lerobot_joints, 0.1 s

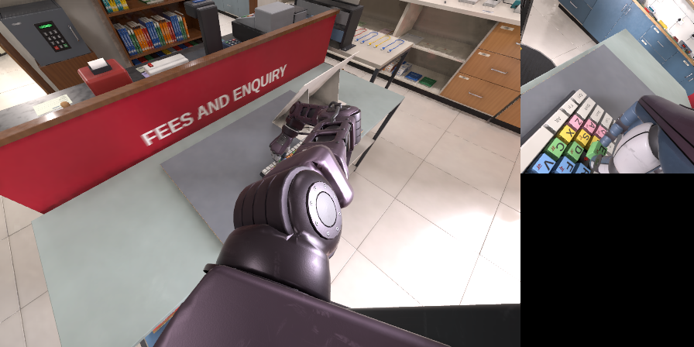R joints -49 66 25 50 128 -80 -128, 145 -567 74, 0 0 -100, 50 87 0, 4, tips 13 28 105, 13 52 106, 6 37 54, -8 35 49, -18 35 43. Torso joints 715. Base. Head -72 54. Camera 71 -73 676, 18 -55 -81, -95 -30 0
{"j1.pos": -48.6, "j2.pos": 66.5, "j3.pos": 24.7, "j4.pos": 50.2, "j5.pos": 127.9, "j6.pos": -79.9, "j7.pos": -127.6, "grip.pos": 5, "thumb_x.pos": 12.6, "thumb_y.pos": 27.9, "thumb_z.pos": 104.6, "index_x.pos": 12.9, "index_y.pos": 51.6, "index_z.pos": 105.5, "middle_x.pos": 5.7, "middle_y.pos": 37.1, "middle_z.pos": 54.1, "ring_x.pos": -8.3, "ring_y.pos": 34.9, "ring_z.pos": 48.5, "little_x.pos": -17.8, "little_y.pos": 35.0, "little_z.pos": 43.5, "t1.pos": 714.8, "forward.pos": 0.0, "left.pos": 0.0, "turn_left.pos": 0.0, "pan.pos": -72.4, "tilt.pos": 54.3}

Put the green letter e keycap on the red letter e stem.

{"j1.pos": -46.5, "j2.pos": 66.4, "j3.pos": 23.0, "j4.pos": 48.9, "j5.pos": 127.5, "j6.pos": -80.1, "j7.pos": -128.1, "grip.pos": 0, "thumb_x.pos": 12.8, "thumb_y.pos": 35.5, "thumb_z.pos": 102.5, "index_x.pos": 13.9, "index_y.pos": 44.0, "index_z.pos": 103.2, "middle_x.pos": 5.7, "middle_y.pos": 37.1, "middle_z.pos": 54.0, "ring_x.pos": -8.4, "ring_y.pos": 34.7, "ring_z.pos": 48.9, "little_x.pos": -17.5, "little_y.pos": 35.0, "little_z.pos": 43.3, "t1.pos": 714.7, "forward.pos": 0.0, "left.pos": -0.1, "turn_left.pos": 0.0, "pan.pos": -72.4, "tilt.pos": 54.4}
